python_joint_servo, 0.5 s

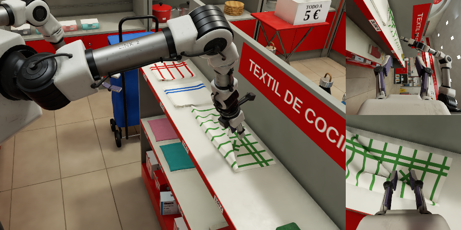R joints 120 49 91 61 13 96, 563 -601 960, 41 -21 -89, -48 -88 -2, 30. L joints 93 -12 75 106 -83 99, 584 -75 1010, 9 -99 -5, -13 -6 99, 60. Torso joints 811. Camera -372 -755 1686, 74 33 -59, 43 -90 3
right.servo_j([2.094, 0.860, 1.580, 1.061, 0.231, 1.670])
right.gripper.move(0.030)
left.servo_j([1.624, -0.217, 1.312, 1.849, -1.442, 1.733])
left.gripper.move(0.060)
torso.move(0.811)

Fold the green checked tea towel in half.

right.servo_j([1.979, 0.769, 1.514, 1.089, 0.233, 1.843])
left.servo_j([1.626, -0.217, 1.315, 1.850, -1.443, 1.730])
